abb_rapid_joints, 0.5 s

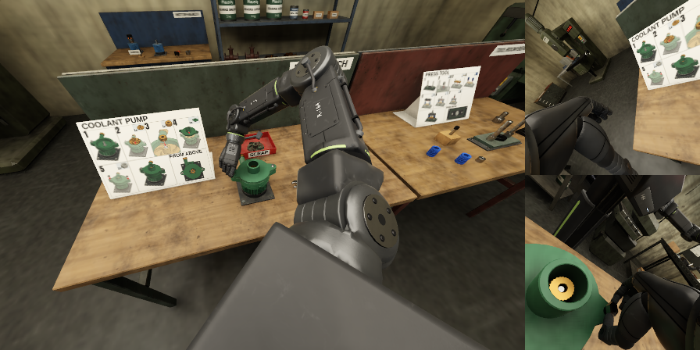R joints -57 121 19 84 -18 68 43, 438 -367 122, 13 14 -98, -43 90 7, 8, tips 14 23 90, 15 51 92, 6 36 62, -8 34 56, -18 33 50. L joints 104 37 -91 105 69 -81 69, 559 103 305, 0 0 -100, -100 0 0, 81, tips 13 10 103, 18 -89 104, 3 -90 105, -11 -90 102, -24 -88 86. Torso joints 748. Base. Head -56 48. Camera 98 -66 597, 38 -56 -74, -83 -56 0
T_ROB_R: MoveAbsJ [-56.5,121.1,18.8,83.7,-18.2,68.3,42.8], vmax, fine, tool0;
T_ROB_R: g_MoveTo 8.0;
T_ROB_R: Set_thumb [14.3,22.9,90.1];
T_ROB_R: Set_index [15.2,50.6,91.7];
T_ROB_R: Set_middle [5.6,36.3,62.0];
T_ROB_R: Set_ring [-8.1,33.5,55.7];
T_ROB_R: Set_little [-17.8,32.5,50.0];
T_ROB_L: MoveAbsJ [104.2,37.4,-90.6,104.8,68.5,-80.9,69.2], vmax, fine, tool0;
T_ROB_L: g_MoveTo 80.6;
T_ROB_L: Set_thumb [12.6,10.3,103.3];
T_ROB_L: Set_index [17.7,-89.1,104.2];
T_ROB_L: Set_middle [3.3,-89.6,105.2];
T_ROB_L: Set_ring [-10.6,-90.1,102.1];
T_ROB_L: Set_little [-23.7,-87.9,85.7];
Set_torso [748.4];
Set_base [0.0,0.0,0.0];
Set_head [-55.6,47.6];

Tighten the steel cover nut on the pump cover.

T_ROB_R: MoveAbsJ [-50.1,117.4,13.6,89.4,-16.8,58.0,54.8], vmax, fine, tool0;
T_ROB_R: g_MoveTo 0.0;
T_ROB_R: Set_thumb [14.6,31.0,87.6];
T_ROB_R: Set_index [16.3,43.0,88.2];
T_ROB_R: Set_middle [5.7,36.4,56.9];
T_ROB_R: Set_ring [-8.1,33.5,51.0];
T_ROB_R: Set_little [-17.3,32.8,45.9];
T_ROB_L: MoveAbsJ [104.2,37.3,-90.6,104.8,68.5,-80.9,69.3], vmax, fine, tool0;
Set_head [-55.5,47.5];
